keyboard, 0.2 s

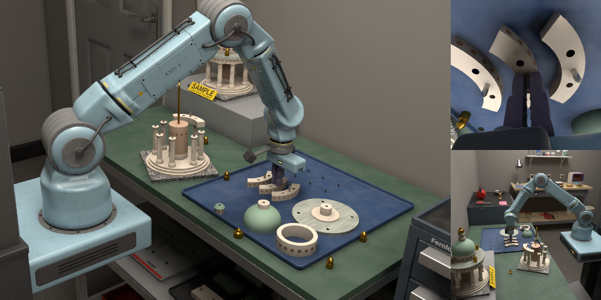R 171 696 1345, -1 100 0, 66 0 -75, 4. Camera 729, 2 42 91, 100 -5 0

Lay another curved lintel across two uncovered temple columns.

> a1 r18 x4
